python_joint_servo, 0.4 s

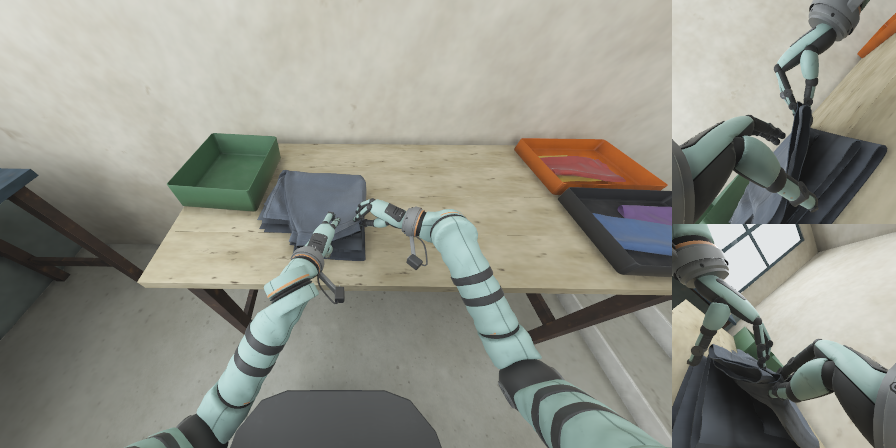R joints 28 22 -10 109 84 -59 -19, 526 -57 905, 35 57 -74, 40 63 67, 2, tips 12 29 106, 18 44 106, 1 43 107. L joints 16 0 -30 121 -3 -64 38, 495 10 873, 58 -17 -80, -77 22 -60, 79, tips 13 7 104, 18 -85 106, 4 -85 106. Torso joints 199. Base. Head 0 40. Camera 169 0 1318, 64 0 -77, 0 -100 0
right.servo_j([0.495, 0.376, -0.180, 1.900, 1.473, -1.028, -0.338])
right.gripper.move(0.002)
right.move_thumb(0.012, 0.029, 0.106)
right.move_index(0.018, 0.044, 0.106)
right.move_middle(0.001, 0.043, 0.107)
left.servo_j([0.283, 0.005, -0.522, 2.107, -0.055, -1.116, 0.657])
left.gripper.move(0.079)
left.move_thumb(0.013, 0.007, 0.104)
left.move_index(0.018, -0.085, 0.106)
left.move_middle(0.004, -0.085, 0.106)
torso.move(0.199)
base.move(0.000, 0.000, 0.000)
head.move(0.000, 0.698)

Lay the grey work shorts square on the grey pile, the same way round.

right.servo_j([0.494, 0.376, -0.179, 1.899, 1.474, -1.027, -0.340])
right.gripper.move(0.000)
right.move_thumb(0.016, 0.059, 0.094)
right.move_index(0.016, 0.026, 0.098)
right.move_middle(0.005, 0.031, 0.101)
left.servo_j([0.340, -0.077, -0.586, 2.000, -0.342, -1.219, 0.922])
left.move_index(0.018, -0.084, 0.105)
